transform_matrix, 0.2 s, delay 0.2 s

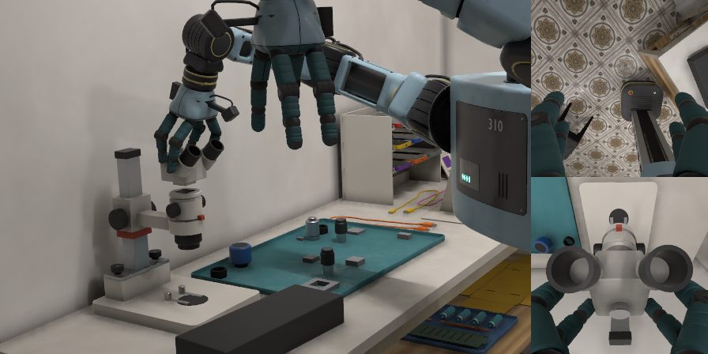R 496 -396 293, 21 -25 -95, 78 62 1, 88, tips 18 -52 131, 19 52 131, -19 34 131, -19 -33 131. L 495 237 429, 0 0 -100, 0 -100 0, 112, tips 19 66 131, 19 -66 131, -19 -66 131, -19 66 131. Base. Camera 773 1108 567, -27 -94 -20, -96 28 -5
right matrix: -0.587 0.783 0.205 0.496 0.742 0.622 -0.251 -0.396 -0.324 0.005 -0.946 0.293; gripper: 0.088; thumb: 0.018 -0.052 0.131; index: 0.019 0.052 0.131; middle: -0.019 0.034 0.131; ring: -0.019 -0.033 0.131
left matrix: 1.000 0.000 -0.002 0.495 0.000 -1.000 0.001 0.237 -0.002 -0.001 -1.000 0.429; gripper: 0.112; thumb: 0.019 0.066 0.131; index: 0.019 -0.066 0.131; middle: -0.019 -0.066 0.131; ring: -0.019 0.066 0.131
base: 0.000 0.000 0.000

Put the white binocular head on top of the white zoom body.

right matrix: -0.589 0.784 0.198 0.497 0.745 0.621 -0.242 -0.396 -0.312 0.005 -0.950 0.286; gripper: 0.073; thumb: 0.018 -0.018 0.129; index: 0.019 0.003 0.124; middle: -0.019 -0.010 0.113; ring: -0.019 0.009 0.113
left matrix: 1.000 0.000 -0.002 0.495 0.000 -1.000 0.001 0.237 -0.002 -0.001 -1.000 0.430
